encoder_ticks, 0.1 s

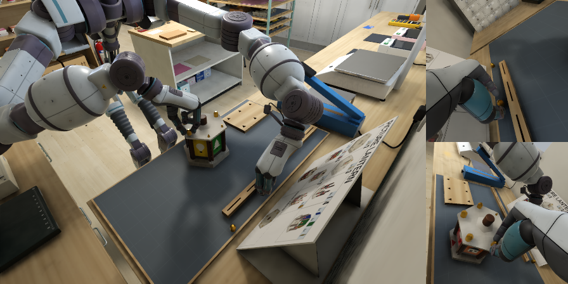R joints 85 50 -55 118 69 -68 8, 671 -106 160, 2 2 -100, 63 77 3, 2, tips 22 41 154, 24 71 155, 9 56 78. L joints 109 11 -94 40 123 -58 -65, 937 -40 40, 0 -3 -100, -15 99 -3, 16, tips 22 -33 153, 23 -84 155, 9 -54 93. Torso joints 425. Base. Camera 1161 -437 610, -57 49 -66, 70 71 -7
3012,2620,1426,3389,2838,1272,2144,2,22,41,154,24,71,155,9,56,78,3283,2171,982,2501,3449,1386,1309,16,22,-33,153,23,-84,155,9,-54,93,425,0,0,2048

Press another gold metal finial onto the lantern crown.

3009,2620,1425,3389,2835,1275,2143,0,24,53,150,26,60,151,9,56,79,3283,2171,982,2501,3449,1385,1309,16,22,-32,153,23,-84,155,9,-54,93,425,0,0,2048
